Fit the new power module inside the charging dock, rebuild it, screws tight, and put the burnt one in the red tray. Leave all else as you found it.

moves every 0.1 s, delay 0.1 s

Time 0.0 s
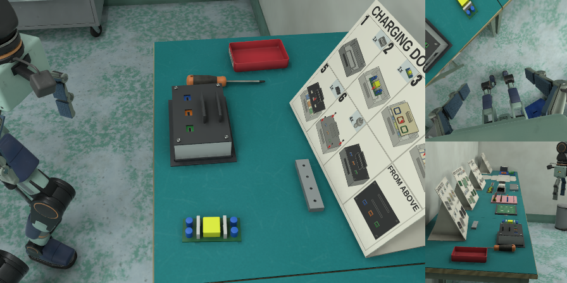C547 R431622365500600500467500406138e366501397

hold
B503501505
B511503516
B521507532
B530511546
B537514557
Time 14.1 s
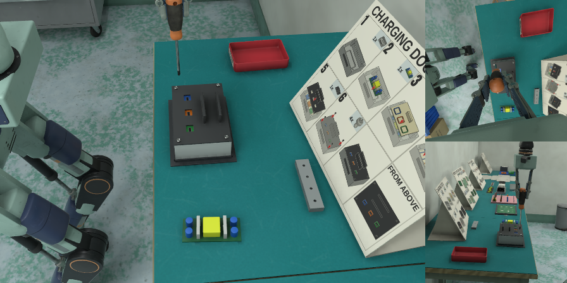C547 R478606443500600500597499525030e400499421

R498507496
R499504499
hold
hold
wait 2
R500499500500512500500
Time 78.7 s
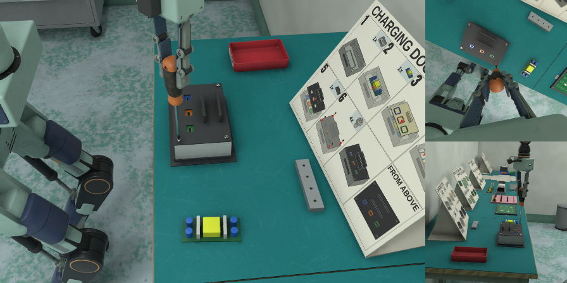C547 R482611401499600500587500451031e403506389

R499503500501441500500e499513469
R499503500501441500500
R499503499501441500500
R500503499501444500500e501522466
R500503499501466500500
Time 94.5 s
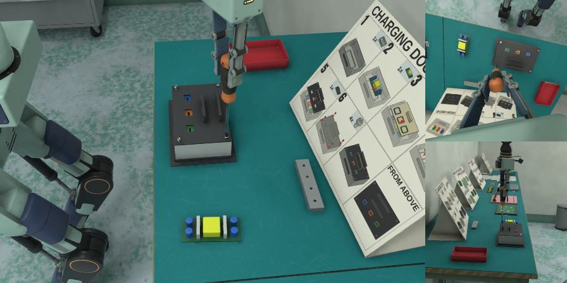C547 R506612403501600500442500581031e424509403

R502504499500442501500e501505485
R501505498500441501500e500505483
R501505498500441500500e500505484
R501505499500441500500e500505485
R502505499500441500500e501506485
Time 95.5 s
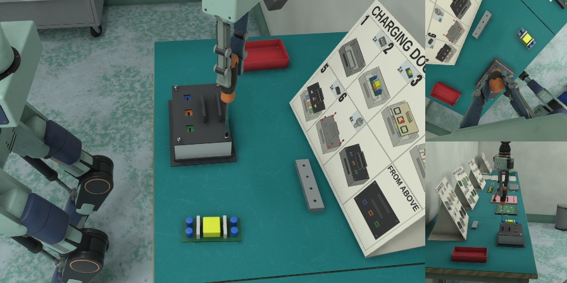C547 R507611403499600500468500405031e426515387

R501505500500441500500e499510481
R501505500500441500500e500511480
R501506500501442500500e500512480
R500506499501441500500e500513479
R500506500501441500500e500515479
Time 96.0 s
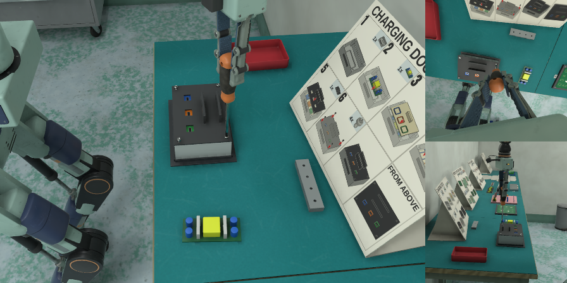C547 R507611404499600499571500429031e426521377

R500506499501441500500e501516479
R500506499501441500500e502518478
R500506499501441500500e502519478
R500506499501441500500e502520480
R500505499501445500500e502519482
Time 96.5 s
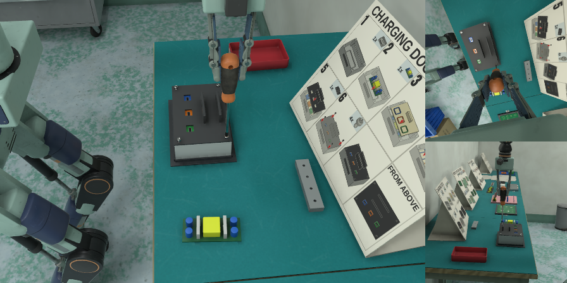C547 R507611404500600499595501531031e428530368

R500500499501466500500
R500496499501491500500
R500494500500522499500
R501496501500546499500
R501498501500556499500e497483516
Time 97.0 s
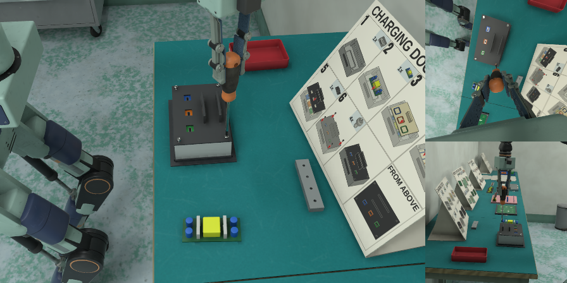C547 R507610404500600500589500545031e427528369

R502499500500557499500
R501500500500558499500
R501499500500557500500e499486518
R502499499500558500500
R502500499500558499500
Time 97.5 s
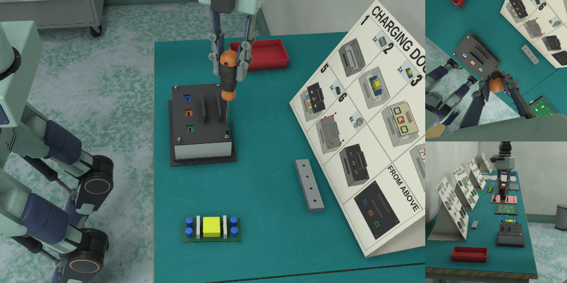C547 R507610404500600500581500441031e426520378

R501500499500557499500e498489517
R500499498500558499500
R500499498500558499500
R500499499500558500500e499492516
R500500499500557500500
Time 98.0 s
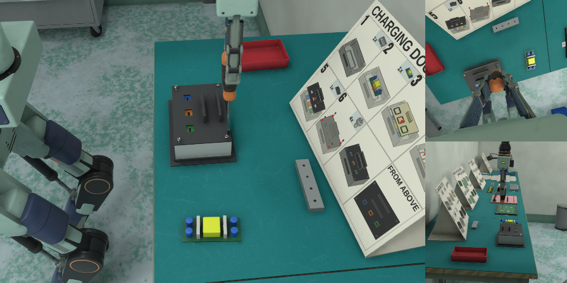C547 R508610403500600500483500401030e425514388

R499500498500557499500
R498500499499557499500e498493514
R498499499500558499500
R498500499500558500500
R498500500500557500500
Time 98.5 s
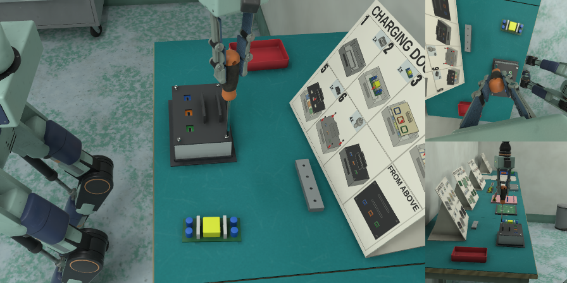C547 R507610402500600500404500471031e424511397

R499500500500558499500e500496512
R499499500500558499500
R498500501500558500500
R498501502500554500500
R499505501500533500500
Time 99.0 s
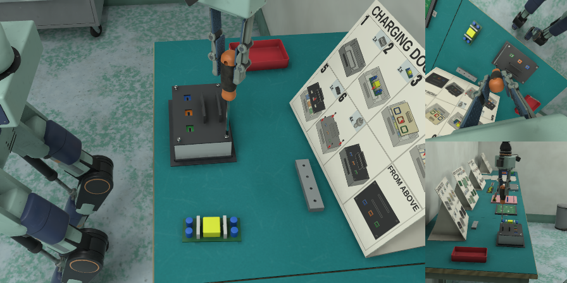C547 R507610402500600500430500571031e424509404

R499508500
R500507500
R500505500500500500500
hold
hold
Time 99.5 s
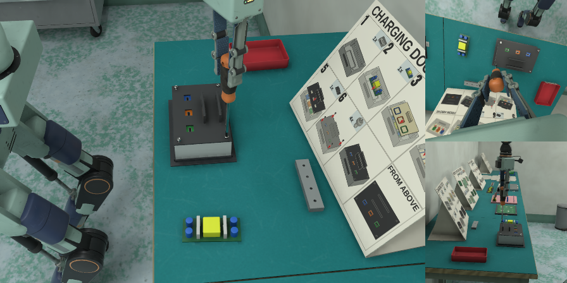C547 R506611403500600500446500584030e424509404

R501504499500475500500e500503491
R501504499500450501500e500504485
R501504498500442501500e501504485
R501505498500442500500e501504486
R502505498500441500500e501505486
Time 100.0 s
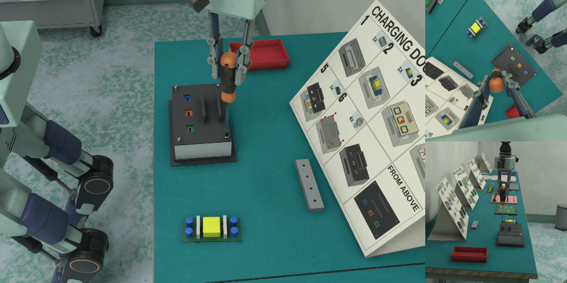C547 R507611403500600500402500519031e424510398

R502505499500441500500e502506485
R502505499499441500500e501506485
R502505500499440500500e501507484
R502505499500441500500
R502505499500440500500
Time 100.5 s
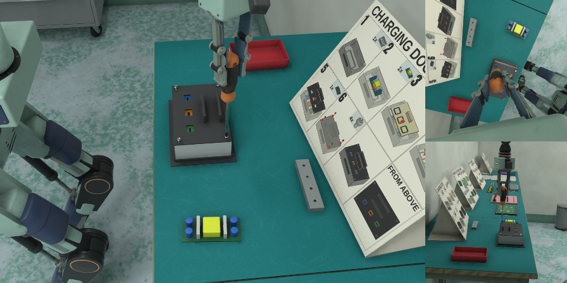C547 R507611403500600500439500421031e425513390

R502505500500441500500
R502505500500441500500e502510480
R501505500500440500500e501512478
R501505500501440500500e501512479
R501505500500440500500e501513479
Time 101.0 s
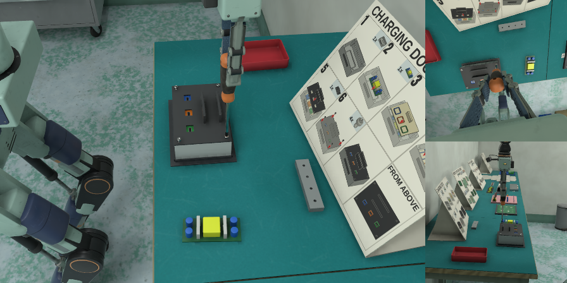C547 R507611404499600500544500410031e426519381

R500506500500442500500e501514479
R500506499501441500500e501515479
R500506499501441500500e501516479
R500506499501441500500e502518479
R499506499501440500500e502519479
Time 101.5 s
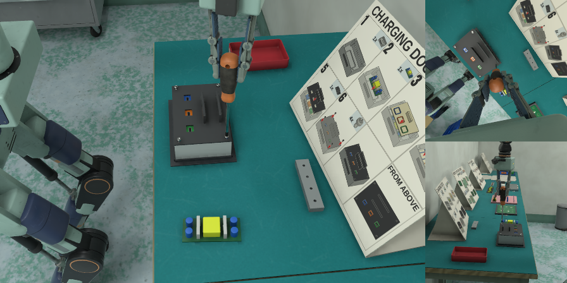C547 R507611404500600499600500498031e427526371

R499506499501441500500e502520479
R500505499501446500500e503519482
R500500498501465500500
R501496499501491500500
R501494500500522499500
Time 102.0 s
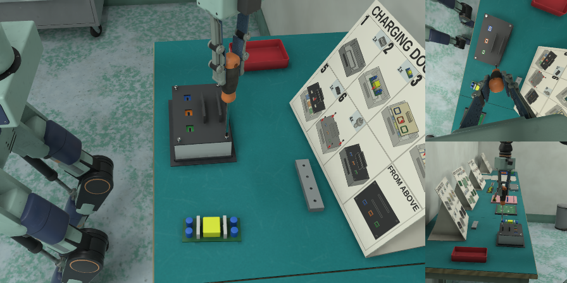C547 R506610403500600500576500565030e428532365

R501496501500546499500
R501498501500556499500e497483516
R502499500500557499500
R502499500500558500500
R502499500500558500500e499486518
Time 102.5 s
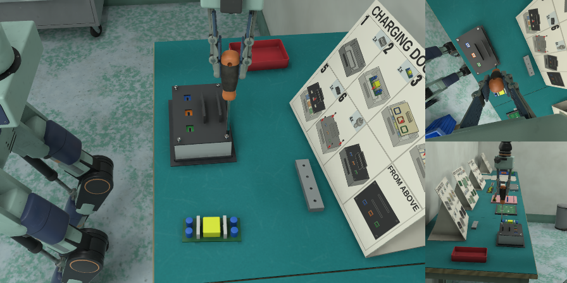C547 R507609404500600500596500471030e426523374

R502500499500558499500
R501500498500558499500
R501499498500558499500e498489517
R501499498500557499500
R500500498500557500500
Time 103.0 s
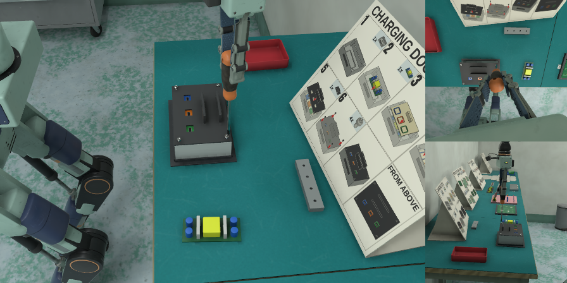C547 R508610403500600500517500401030e425516384

R499500499500557500500e499491516
R499500498499558499500
R499500498500558499500
R499499499500558499500e499494514
R498499499500558499500
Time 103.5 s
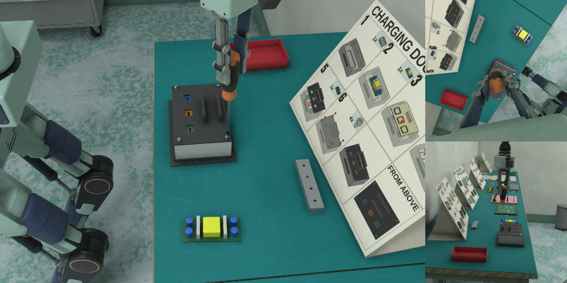C547 R508610402500600500419500441030e424512393

R498500499500557500500
R498499500500557500500
R498500500500558499500e499496512
R498500501500558499500
R498500501500558499500
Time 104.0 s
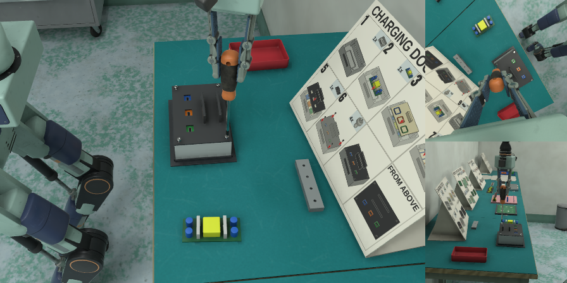C547 R507610402500600500411500545030e423509400

R498501502500554500500
R499504501500533500500
R500508500
R500507500
hold
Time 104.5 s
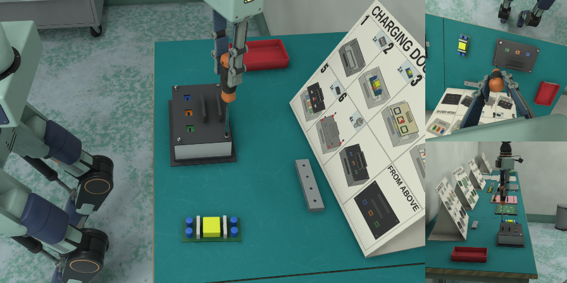C547 R506611403500600500445500584031e424509404

hold
R501504499500475501500e502503491
R502504499499451501500e502505486
R502505498500443501500e502505485
R502505498500442500500e501504486
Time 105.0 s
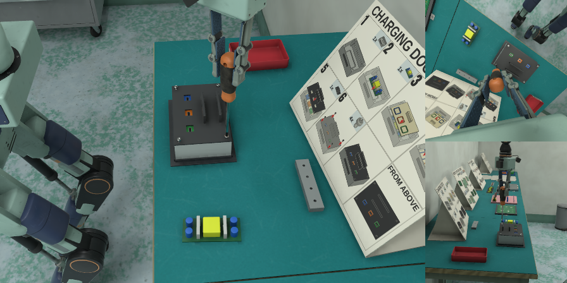C547 R507611403500600500409500541031e425510400

R502505499500441500500e500504486
R502505499500441500500e501506485
R502505499500440500500e501506484
R502505499500441500500e501506484
R502505500500441500500e501507484
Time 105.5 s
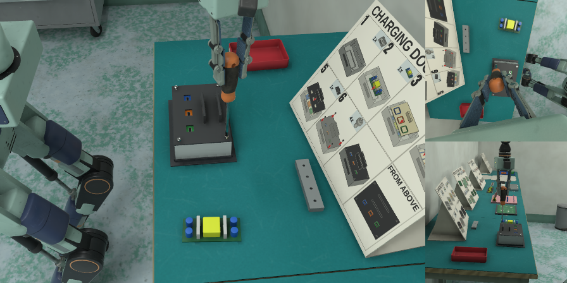C547 R507611403499600500423500436031e425513392

R502505500500441500500e501508483
R502505500500441500500e501509482
R502505500500441500500e500510481
R501505500500441500500e500511480
R501505500501441500500
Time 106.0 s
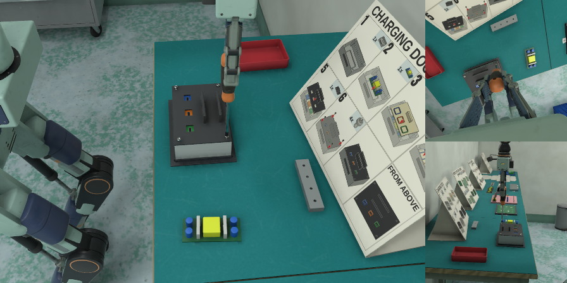C547 R508611404499600499523500403031e426518383

R500506500501441500500
R500506500501441500500e500513480
R500506500501441500500e501516478
R500506500501441500500e501517477
R499506499501441500500e501518478
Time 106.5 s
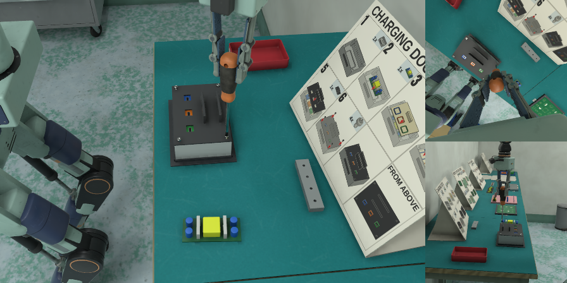C547 R507611404499600499597500476031e427525373

R499506499501441500500e501519479
R500506499501441500500e502520480
R500505498501445501500e503519482
R500500498501466500500e500511488
R500496499501491500500
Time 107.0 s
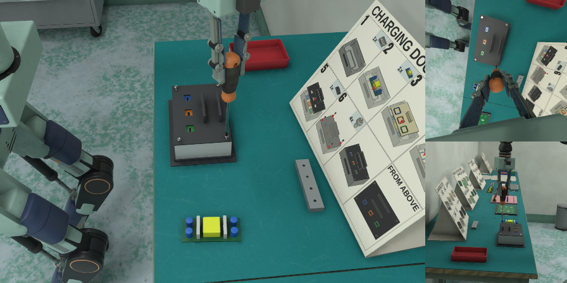C547 R507611404500600500576501565031e428533365

R501495500500522499500
R501496501500546499500
R501498501500556499500e496483516
R502499500500558499500
R502499500500558499500
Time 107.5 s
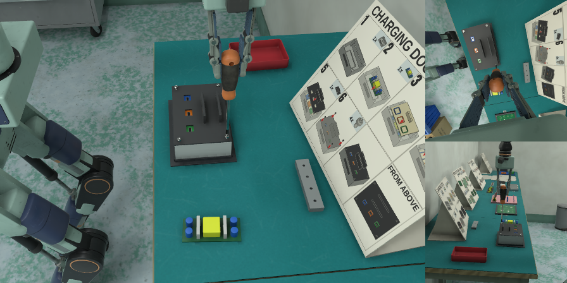C547 R507609404500600500600500492031e426525372

R502499500500557499500e499486517
R502499499500558499500
R502500498500558499500
R501499498500558500500e499489518
R501499498500557500500
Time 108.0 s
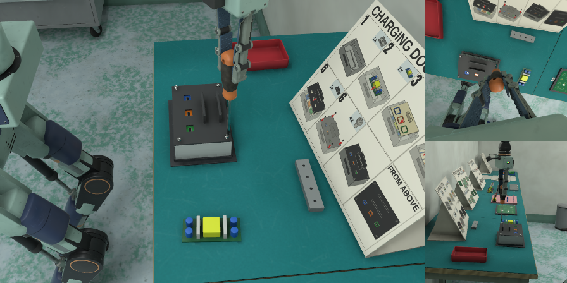C547 R508609403500600500538500407030e425518382

R500500498500557499500
R499500499500557499500e498490516
R499500498500557499500
R499500497500558499500
R498499499500558500500e499494514
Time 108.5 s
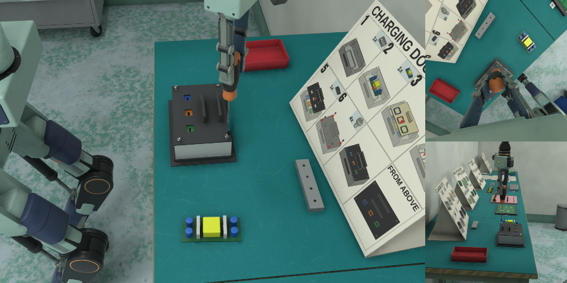C547 R508610402500600500435500424031e424513391

R498499499500558500500
R498500499500558499500
R498500500500557499500
R498500501500557500500e500496512
R498500501500558500500
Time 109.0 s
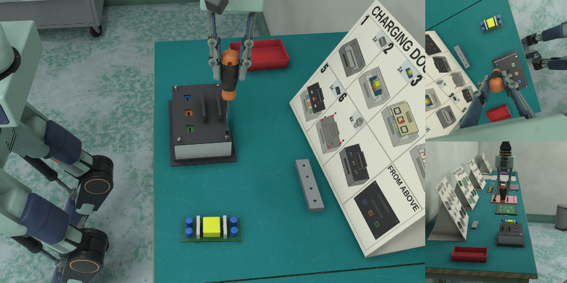C547 R507610402500600500403500524031e424510399

R498500501500559500500
R498500502499554499500e499498510
R499505501499533500500
R499509500500512500500
R500507500
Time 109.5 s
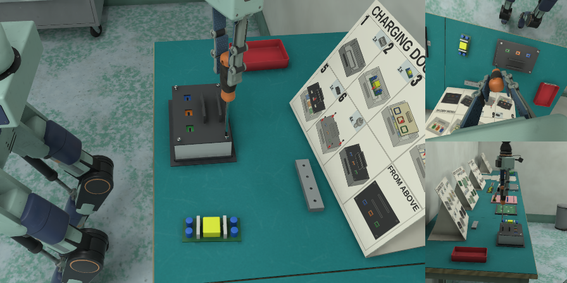C547 R506611403500600500446500584031e424509403

hold
hold
R501504499500475501500
R502504498500450501500
R502503498500442501500
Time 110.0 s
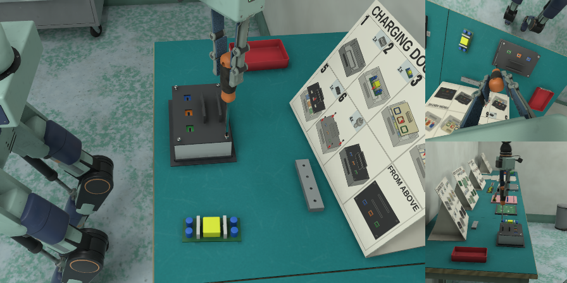C547 R506611402500600500420500559031e424510401

R502503498500441500500e501504485
R502502499500441500500
R502502499500442500500
R502502499499441500500e501506484
R502502500499440500500
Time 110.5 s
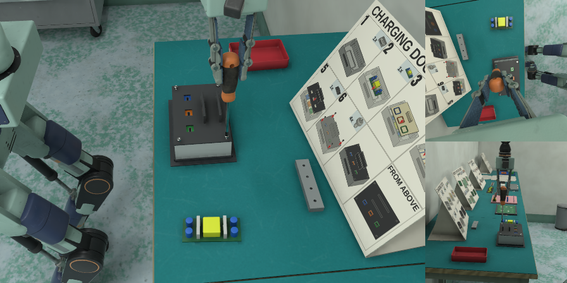C547 R507611403500600500411500455031e425512394

R503502499500441500500
R502502500500441500500e501509482
R502502500500441500500
R502503500500441500500
R501503501500441500500e501510481
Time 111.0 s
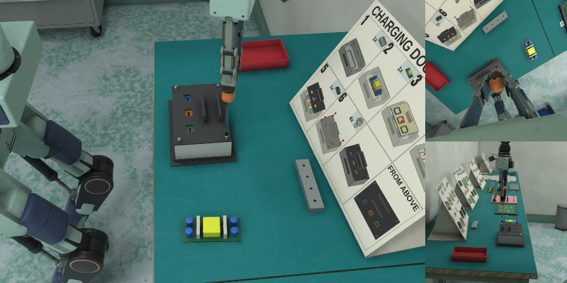C547 R508611403499600500501500400031e426517385

R501503501500441500500
R500503500501441500500
R500503500501441500500e500514479
R499503501500440500500
R499503500500441500500e501516478
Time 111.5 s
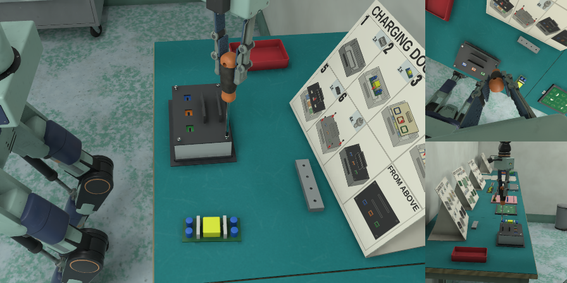C547 R507611404500600499590500456031e426523375

R499503500501441500500
R499503499501441501500
R499503499501440501500e503520481
R499503499501445500500
R499503499501466500500
